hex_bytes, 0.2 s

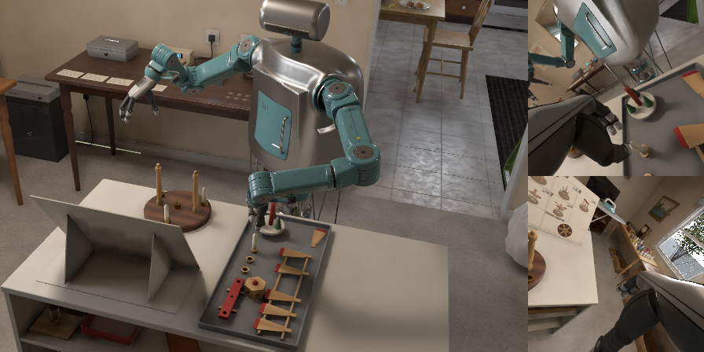R -381 927 1863, 0 100 0, -83 0 -56, 96, tips 15 -12 123, 21 106 124, 4 106 125. L 35 1038 1415, 0 100 0, 20 0 -98, 28, tips 15 -26 124, 21 -68 125, 4 -68 125. Base. Camera 1157, 3 53 85, 100 -6 0

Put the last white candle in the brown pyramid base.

8008008008008008000008008008008008008008008008007FF8018F380080081DB62800800800800800800800800800800800800
